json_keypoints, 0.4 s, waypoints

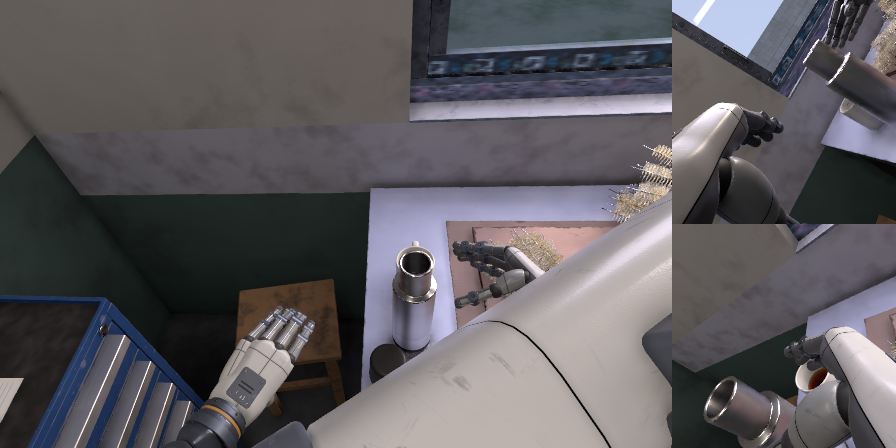R 298 -259 230, 72 64 -26, 64 -76 -10, 96, tips 15 -12 123, 21 106 124, 4 106 125, -12 106 121, -28 104 102. L 384 39 221, 45 -46 -76, -7 83 -55, 96, tips 15 12 123, 21 -106 124, 4 -106 125, -13 -107 122, -28 -104 102. Camera 80 116 830, 56 -37 -74, -64 -76 -10
{"right": {"points": [212.1, -336.2, 261.4, 261.3, -214.9, 236.1, 335.7, -303.1, 224.2], "thumb": [14.7, -11.7, 122.9], "index": [21.0, 105.6, 124.2], "middle": [3.8, 106.4, 125.1], "ring": [-12.1, 106.4, 121.4], "little": [-27.7, 104.2, 102.3]}, "left": {"points": [329.6, 94.9, 312.4, 380.2, 87.8, 189.3, 388.2, -8.9, 252.8], "thumb": [15.0, 11.9, 122.7], "index": [21.1, -105.9, 124.1], "middle": [3.6, -106.1, 125.5], "ring": [-12.7, -106.8, 122.0], "little": [-28.4, -104.2, 102.4]}}

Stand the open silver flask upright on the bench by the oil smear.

{"done": true}
